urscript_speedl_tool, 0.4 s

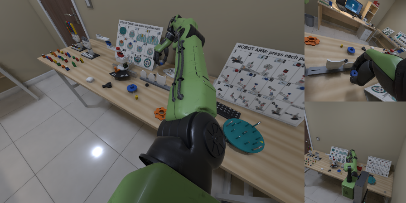R 57 349 624, 2 100 -9, -93 -1 -36, 17, tips 15 29 124, 24 60 126, 6 62 125, -10 43 56. Base. Head -58 50. Camera 475, 0 77 64, 100 0 0

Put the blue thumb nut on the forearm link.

speedl(in_tool([-0.001, 0.000, -0.005, 0.00, 0.00, 0.00]), a=5)
rq_move(248)
set_thumb([0.000, 0.000, 0.000])
set_index([0.000, 0.000, 0.000])
set_middle([0.000, 0.000, 0.000])
set_ring([0.000, 0.000, 0.000])
set_base([0.000, 0.000, 0.000])
set_head([0.00, 0.00])
